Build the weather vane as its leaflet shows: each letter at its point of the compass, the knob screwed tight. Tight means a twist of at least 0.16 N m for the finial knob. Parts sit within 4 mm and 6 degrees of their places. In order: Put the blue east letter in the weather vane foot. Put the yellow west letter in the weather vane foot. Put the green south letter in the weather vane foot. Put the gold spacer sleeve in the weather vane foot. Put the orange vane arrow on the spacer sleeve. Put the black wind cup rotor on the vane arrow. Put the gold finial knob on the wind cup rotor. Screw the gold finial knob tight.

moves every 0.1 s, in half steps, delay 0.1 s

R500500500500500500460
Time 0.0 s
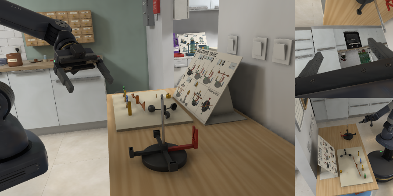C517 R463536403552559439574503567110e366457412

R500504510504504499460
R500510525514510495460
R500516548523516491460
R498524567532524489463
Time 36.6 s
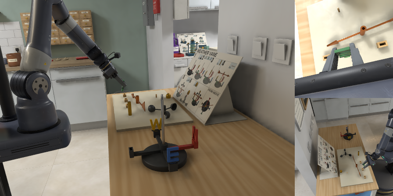C517 R469575547557581511519500402029e406462497

R508500377495502524500
R508500377495500518500
R510498375497500514500
R512498377496500508500
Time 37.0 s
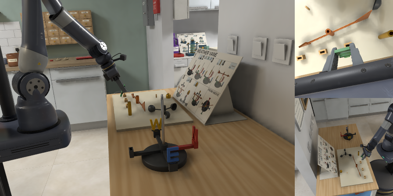C517 R471575520543590509518501402029e403458482

R514498373
R514498377
R512498381
R513496383
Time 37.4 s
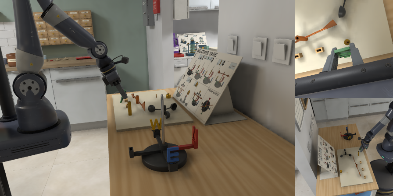C517 R474574494540591508518501402029e399456472

R513498387
R515498383
R514498381
R514498377498502498500
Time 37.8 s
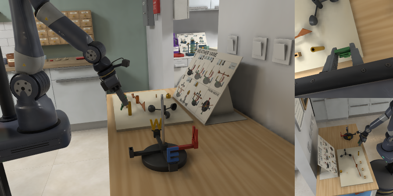C517 R477573469541591508518501402029e397456468

R516498377498502494500
R516498379500500490500
R519496383501500484500
R519496385501500480500
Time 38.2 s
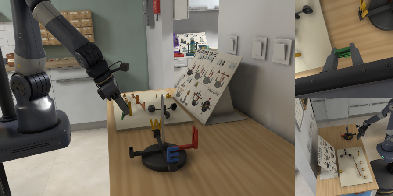C517 R480573443546588509517501401029e402457462

R519494389501500476500
R519494389503500470500
R517494391505500470500
R517494395503500470500
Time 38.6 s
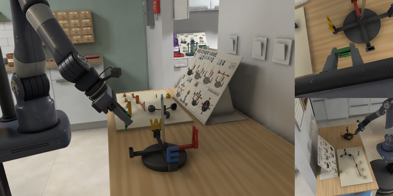C517 R484572418563577511517501401029e408460451

R513508425501500478500
R508524458501500486500
R505524480
R502516494
